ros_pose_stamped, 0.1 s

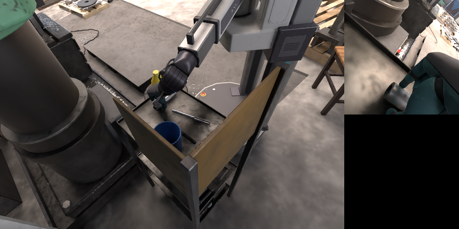R 441 450 20, 0 0 -100, 74 -68 0, 20, tips 15 21 122, 15 76 123, 6 37 87, -8 31 78, -18 32 71. Camera 299 990 646, 10 -61 -79, -99 -1 -12
pose: {position: {x: 0.4411, y: 0.4504, z: 0.0198}, orientation: {x: -0.916, y: -0.402, z: 0.002, w: 0.001}}
gripper: {position: 0.0202}
thumb: {thumb_x: 0.0153, thumb_y: 0.0209, thumb_z: 0.1220}
index: {index_x: 0.0150, index_y: 0.0757, index_z: 0.1231}
middle: {middle_x: 0.0064, middle_y: 0.0365, middle_z: 0.0869}
ring: {ring_x: -0.0085, ring_y: 0.0313, ring_z: 0.0782}
little: {little_x: -0.0184, little_y: 0.0322, little_z: 0.0706}

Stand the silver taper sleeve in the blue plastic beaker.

pose: {position: {x: 0.4412, y: 0.4504, z: 0.0198}, orientation: {x: -0.916, y: -0.402, z: 0.002, w: 0.001}}
gripper: {position: 0.0153}
thumb: {thumb_x: 0.0153, thumb_y: 0.0249, thumb_z: 0.1220}
index: {index_x: 0.0150, index_y: 0.0707, index_z: 0.1231}
middle: {middle_x: 0.0060, middle_y: 0.0364, middle_z: 0.0870}
ring: {ring_x: -0.0086, ring_y: 0.0310, ring_z: 0.0780}
little: {little_x: -0.0177, little_y: 0.0324, little_z: 0.0708}
